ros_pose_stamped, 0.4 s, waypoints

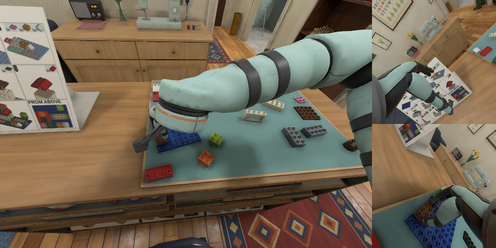R 480 12 37, 0 0 -100, 92 38 0, 36, tips 13 15 104, 18 64 106, 3 64 105. L 502 278 332, 0 0 -100, -100 0 0, 81, tips 13 10 103, 18 -89 104, 3 -90 105. Base. Head -9 32. Camera 249 -12 346, 63 -13 -77, -14 -99 5
right_pose: {position: {x: 0.4801, y: 0.0117, z: 0.0372}, orientation: {x: 0.555, y: 0.832, z: 0.000, w: 0.001}}
right_gripper: {position: 0.0364}
right_thumb: {thumb_x: 0.0127, thumb_y: 0.0147, thumb_z: 0.1043}
right_index: {index_x: 0.0178, index_y: 0.0636, index_z: 0.1057}
right_middle: {middle_x: 0.0032, middle_y: 0.0639, middle_z: 0.1048}
left_pose: {position: {x: 0.5023, y: 0.2776, z: 0.3324}, orientation: {x: 0.707, y: -0.707, z: 0.000, w: 0.001}}
left_gripper: {position: 0.0806}
left_thumb: {thumb_x: 0.0127, thumb_y: 0.0103, thumb_z: 0.1033}
left_index: {index_x: 0.0178, index_y: -0.0890, index_z: 0.1043}
left_middle: {middle_x: 0.0035, middle_y: -0.0895, middle_z: 0.1053}
base: {forward: 0.0000, left: 0.0000, turn_left: 0.000}
head: {pan: -0.149, tilt: 0.551}

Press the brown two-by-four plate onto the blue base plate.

right_pose: {position: {x: 0.4797, y: 0.0118, z: 0.0285}, orientation: {x: 0.555, y: 0.832, z: -0.002, w: 0.000}}
right_gripper: {position: 0.0362}
right_thumb: {thumb_x: 0.0131, thumb_y: 0.0149, thumb_z: 0.1049}
right_index: {index_x: 0.0178, index_y: 0.0637, index_z: 0.1046}
right_middle: {middle_x: 0.0033, middle_y: 0.0641, middle_z: 0.1050}
left_pose: {position: {x: 0.5036, y: 0.2780, z: 0.3319}, orientation: {x: 0.707, y: -0.707, z: 0.000, w: 0.001}}
base: {forward: 0.0000, left: -0.0002, turn_left: 0.000}
